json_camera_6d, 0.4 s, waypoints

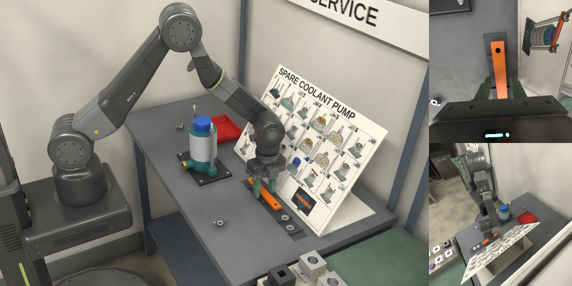R 152 147 1319, 0 83 55, 89 -25 38, 42. Base. Camera 873, 0 -83 -55
{"arm": {"position": [0.152, 0.147, 1.319], "rotation": [-0.454, -0.493, 0.742, 0.891, -0.248, 0.380], "gripper": 0.042}, "base": [0.000, 0.000, 0.000]}

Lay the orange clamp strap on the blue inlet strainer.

{"arm": {"position": [0.152, 0.146, 1.319], "rotation": [-0.454, -0.492, 0.743, 0.891, -0.249, 0.380], "gripper": 0.002}, "base": [0.000, 0.000, 0.000]}
